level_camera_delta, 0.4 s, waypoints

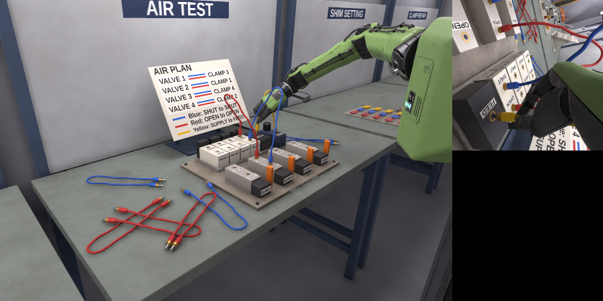R 135 370 1185, -53 79 31, -57 -5 -82, 0, tips 19 39 124, 21 57 126, 6 32 90, -10 39 107. Base. Camera 1361, 0 39 92, 100 0 0

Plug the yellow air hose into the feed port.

R500503500500502500500t501502499i500497499m500501502r500498498 B500500500
